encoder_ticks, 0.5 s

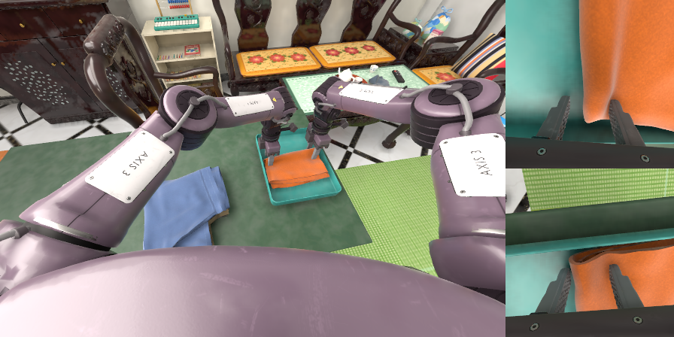R joints 94 21 -126 56 -67 24 25, 591 -240 787, -9 -2 -100, -97 -21 9, 46. L joints 89 -15 -125 41 -67 30 73, 551 -52 786, -9 -2 -100, -97 -21 9, 46. Torso joints 678. Base. Head 2 58. Camera 125 1 1375, 53 2 -85, 4 -100 0
3115,2285,610,2688,1290,2318,2338,46,3064,1879,631,2512,1289,2388,2881,46,678,0,0,2048,2072,2702

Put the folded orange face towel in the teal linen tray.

3096,2230,584,2595,1272,2373,2303,46,3041,1833,574,2414,1286,2466,2844,46,677,0,0,2048,2073,2702
